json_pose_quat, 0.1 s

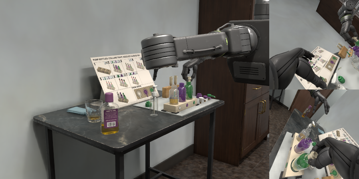R 441 -131 150, 7 5 -100, 49 87 8, 14, tips 12 26 104, 19 53 105, 5 51 105, -8 34 54, -18 33 49. L 476 135 220, 47 -43 -77, -57 51 -64, 80, tips 13 7 104, 18 -86 105, 3 -85 106, -11 -86 103, -24 -86 87. Base. Camera -310 1153 397, 65 -73 -20, -75 -66 -1
{"right": {"position": [0.441, -0.131, 0.150], "rotation": [0.026, 0.257, 0.965, 0.034], "gripper": 0.014, "thumb": [0.012, 0.026, 0.104], "index": [0.019, 0.053, 0.105], "middle": [0.005, 0.051, 0.105], "ring": [-0.008, 0.034, 0.054], "little": [-0.018, 0.033, 0.049]}, "left": {"position": [0.476, 0.135, 0.220], "rotation": [0.137, -0.383, 0.858, -0.312], "gripper": 0.080, "thumb": [0.013, 0.007, 0.104], "index": [0.018, -0.086, 0.105], "middle": [0.003, -0.085, 0.106], "ring": [-0.011, -0.086, 0.103], "little": [-0.024, -0.086, 0.087]}, "base": [0.000, 0.000, 0.000]}

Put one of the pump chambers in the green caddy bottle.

{"right": {"gripper": 0.015, "thumb": [0.012, 0.025, 0.104], "index": [0.019, 0.054, 0.105], "middle": [0.005, 0.052, 0.105]}, "left": {"position": [0.475, 0.135, 0.220], "rotation": [0.137, -0.383, 0.858, -0.313], "thumb": [0.013, 0.007, 0.105], "middle": [0.004, -0.086, 0.106], "ring": [-0.011, -0.086, 0.102], "little": [-0.023, -0.086, 0.087]}}
